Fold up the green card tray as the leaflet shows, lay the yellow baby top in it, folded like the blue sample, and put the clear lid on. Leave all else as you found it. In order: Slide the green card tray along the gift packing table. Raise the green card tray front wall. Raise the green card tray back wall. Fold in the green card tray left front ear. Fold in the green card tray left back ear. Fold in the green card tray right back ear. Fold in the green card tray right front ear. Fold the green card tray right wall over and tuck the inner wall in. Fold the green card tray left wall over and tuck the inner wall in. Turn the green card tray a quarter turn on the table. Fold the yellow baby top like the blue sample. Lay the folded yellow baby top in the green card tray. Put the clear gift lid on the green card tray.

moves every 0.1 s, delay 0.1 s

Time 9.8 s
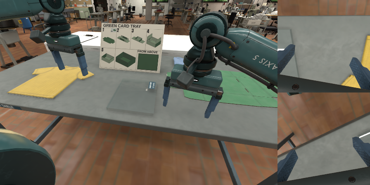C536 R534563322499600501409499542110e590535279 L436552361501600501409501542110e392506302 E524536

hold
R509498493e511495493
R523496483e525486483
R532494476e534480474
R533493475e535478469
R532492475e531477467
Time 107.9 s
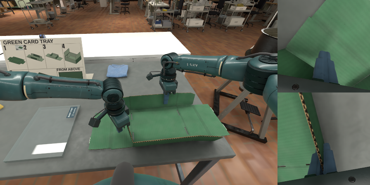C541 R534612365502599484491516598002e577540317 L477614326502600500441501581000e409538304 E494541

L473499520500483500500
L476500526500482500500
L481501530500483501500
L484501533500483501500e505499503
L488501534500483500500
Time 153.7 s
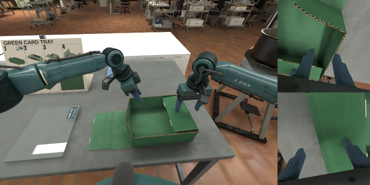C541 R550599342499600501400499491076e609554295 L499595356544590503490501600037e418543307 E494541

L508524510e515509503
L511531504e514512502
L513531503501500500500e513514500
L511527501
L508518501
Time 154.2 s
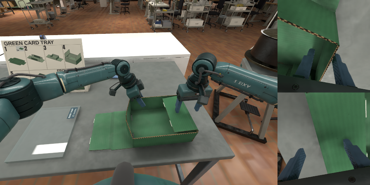C541 R550600342499600501400499490076e609555295 L505610359544590503491501600037e426551308 E494541

R501502500 L504509501
hold
L500501500
hold
L500500500500500500464
hold
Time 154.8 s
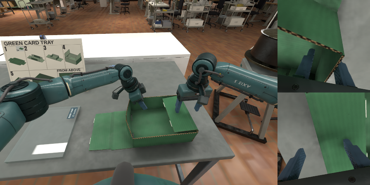C541 R550600342499600501400499490076e609555295 L506612359544590504491500600037e428552308 E494541

hold
hold
hold
hold
hold
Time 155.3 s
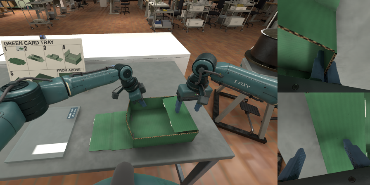C541 R550600342499600501400499490076e609555294 L506612359544590504491500600003e428552308 E494541

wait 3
R496503500500500500472
R492505499
R490505499
R490505499
R494507499
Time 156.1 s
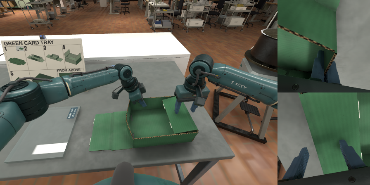C541 R546601341499600501400499490052e607556296 L506612359544590504490500600003e428552308 E494541

R498510499
R500511499
R499511499
R500510500
R500510500
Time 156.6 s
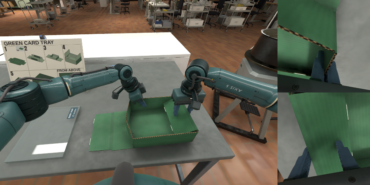C541 R545605341499600501400499490048e607557296 L506612359544590504490500600003e428552308 E494541

hold
hold
hold
R504511500500500499490
R507518500500500499490
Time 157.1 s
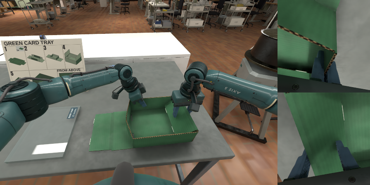C541 R545607341499600501400499490048e607558296 L506612359544590504490500600003e428552308 E494541

R506518500499500500488
R503515499
R501510499
hold
hold
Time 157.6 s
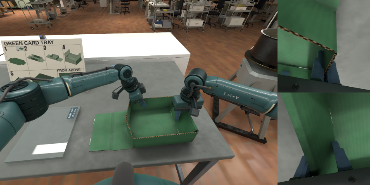C541 R547614341499600500400499490035e607560295 L506612359544590504491500600003e427552308 E494541

R500502500
R501502500500500500490
R503503500500500500490
R505504501500500500490
R507505501500500500490
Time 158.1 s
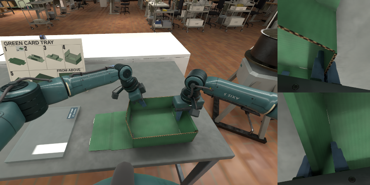C541 R547614341499600501400499490028e608560294 L506612359544590504491501600003e427552308 E494541

R509507501500501499490
R508507501500501499490
R507508501500501498490
R506508501500501497490
hold
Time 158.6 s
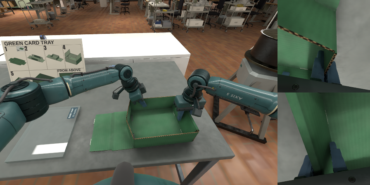C541 R549614342497600501401497490024e609560293 L506612359544590504490500600003e428552308 E494541

hold
R506509501
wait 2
R506506501
R506503501
R506501501
R505498501
hold
R504499501
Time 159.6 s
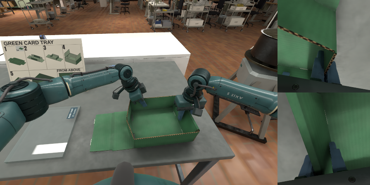C541 R549613341497600501401497490023e609560293 L506612359545589504490501600003e428552308 E494541

R504500500500501498490
hold
hold
hold
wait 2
R499500500500501498519
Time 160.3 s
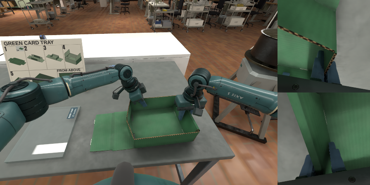C541 R549613341497600501401497490021e609559293 L506612359545589504490501600003e428552308 E494541

R495500499
R494503499500500498500
R496507499
R499508500
R500508501
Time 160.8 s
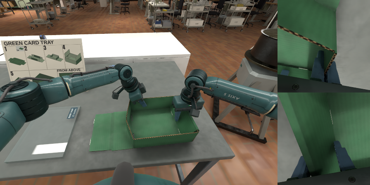C541 R547615341499600501400499490040e607560294 L506612359544590504490501600003e428552308 E494541

R500508501
R500507500
hold
hold
hold
